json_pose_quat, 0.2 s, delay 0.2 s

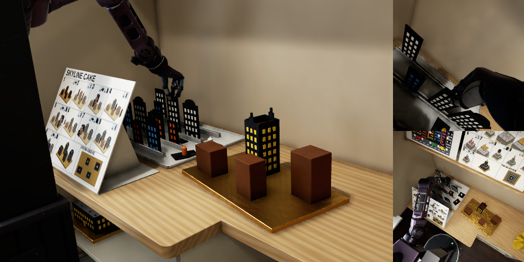R 229 -701 139, 0 0 -100, -2 -100 0, 0, tips 13 29 105, 20 42 105, 5 43 105, -8 34 51, -18 33 46. Base. Camera -939 173 486, 73 -61 -31, -65 -75 -8
{"arm": {"position": [0.229, -0.701, 0.139], "rotation": [0.002, 1.000, -0.010, 0.000], "gripper": 0.000, "thumb": [0.013, 0.029, 0.105], "index": [0.020, 0.042, 0.105], "middle": [0.005, 0.043, 0.105], "ring": [-0.008, 0.034, 0.051], "little": [-0.018, 0.033, 0.046]}, "base": [0.000, 0.000, 0.000]}

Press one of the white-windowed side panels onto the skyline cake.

{"arm": {"position": [0.229, -0.700, 0.200], "rotation": [0.014, 0.998, 0.066, 0.001], "thumb": [0.013, 0.038, 0.103], "index": [0.019, 0.039, 0.105], "middle": [0.005, 0.042, 0.104], "ring": [-0.009, 0.035, 0.050], "little": [-0.018, 0.034, 0.045]}}
